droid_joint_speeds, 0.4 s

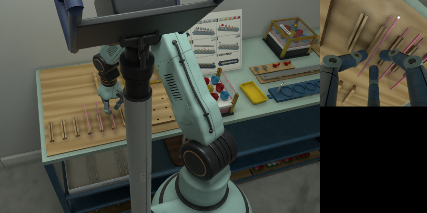R joints -24 29 110 -6 33 -61, 409 187 92, 0 0 -100, 1 100 0, 24, tips 0 -20 147, 17 10 147, -18 11 147. Torso joints 272. Base. Camera -389 317 1030, 60 -26 -75, -32 -94 7

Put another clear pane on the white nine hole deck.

[-0.01, 0.13, -0.02, -0.02, -0.11, 0.06, 0.83, 0.000, 0.000, 0.000, 0.000, 0.000, 0.000, 0.000, 0.000, 0.000, 0.000, 0.000, 0.000, 0.000]
